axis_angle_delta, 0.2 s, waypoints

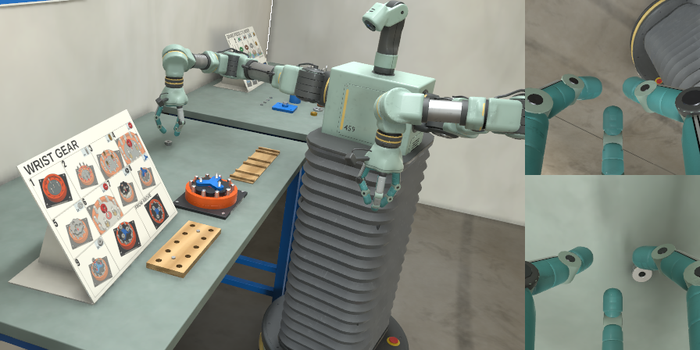R 240 -615 80, 0 1 -100, -31 -95 -1, 38, tips 0 -27 147, 24 13 147, -23 14 146. L 409 165 141, 0 0 -100, -16 -99 0, 21, tips 0 18 146, 16 -9 147, -16 -9 147. Base. Camera 1569 496 676, -80 -45 -39, -52 84 11

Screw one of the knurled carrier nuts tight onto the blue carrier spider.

right position: -2.7 -4.0 -1.2; rotation: -0.02 0.00 1.00 18.0; gripper: 3.8; index: 0.0 0.0 -0.1; middle: 0.0 0.0 0.0
left position: 0.0 0.0 0.0; rotation: -0.90 0.42 -0.07 0.1; gripper: 2.1; thumb: 0.0 0.0 0.0; index: 0.0 0.0 0.0; middle: -0.1 0.0 0.0
base: 0.0 0.0 0.0
